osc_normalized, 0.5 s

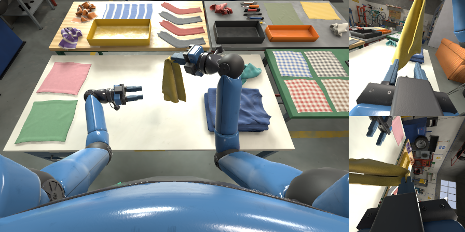R 575 -6 1240, 59 71 -38, 10 40 91, 3. L 572 172 1023, 18 -98 -9, -98 -19 1, 43. Base. Head 0 62. Camera 96 0 1666, 47 0 -88, 0 -100 0

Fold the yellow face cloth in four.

[0.000, 0.000, 0.000, 0.000, 0.000, 0.000, 1.00, 0.077, -0.305, -0.024, -0.070, -0.006, -0.434, 0.21, 0.000, 0.000, 0.000, 0.000, 0.000]
